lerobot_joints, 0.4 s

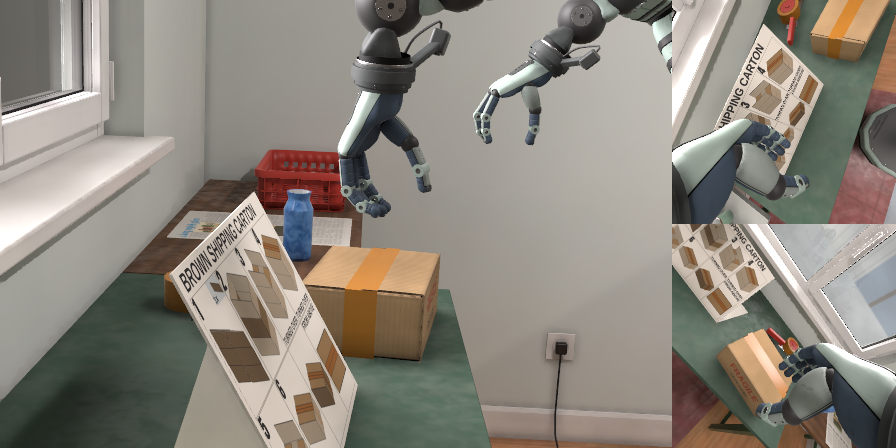R joints 159 51 66 135 70 -16 -16, 403 -179 1089, 0 0 -100, 98 21 0, 50, tips 12 8 104, 17 70 105, 3 71 106, -11 71 102. L joints 156 11 -10 86 -2 -65 -23, 490 300 1079, -54 4 -84, -82 21 54, 40, tips 13 -13 104, 17 -66 105, 3 -66 105, -10 -66 102. Torso joints 681. Base. Camera 340 1336 1274, 20 -95 -22, -98 -22 4
{"right_j1.pos": 158.8, "right_j2.pos": 51.0, "right_j3.pos": 65.9, "right_j4.pos": 135.2, "right_j5.pos": 69.8, "right_j6.pos": -15.6, "right_j7.pos": -16.3, "right_grip.pos": 62, "right_thumb_x.pos": 12.3, "right_thumb_y.pos": 7.8, "right_thumb_z.pos": 104.5, "right_index_x.pos": 17.4, "right_index_y.pos": 70.2, "right_index_z.pos": 105.1, "right_middle_x.pos": 3.3, "right_middle_y.pos": 70.6, "right_middle_z.pos": 105.5, "right_ring_x.pos": -11.0, "right_ring_y.pos": 71.3, "right_ring_z.pos": 102.4, "left_j1.pos": 155.9, "left_j2.pos": 10.6, "left_j3.pos": -9.7, "left_j4.pos": 86.5, "left_j5.pos": -2.0, "left_j6.pos": -65.3, "left_j7.pos": -22.7, "left_grip.pos": 50, "left_thumb_x.pos": 12.7, "left_thumb_y.pos": -12.8, "left_thumb_z.pos": 104.2, "left_index_x.pos": 17.5, "left_index_y.pos": -66.1, "left_index_z.pos": 105.2, "left_middle_x.pos": 3.2, "left_middle_y.pos": -65.6, "left_middle_z.pos": 105.1, "left_ring_x.pos": -10.1, "left_ring_y.pos": -66.1, "left_ring_z.pos": 102.1, "t1.pos": 681.4, "forward.pos": 0.0, "left.pos": 0.0, "turn_left.pos": 0.0}

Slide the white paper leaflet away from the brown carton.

{"done": true}
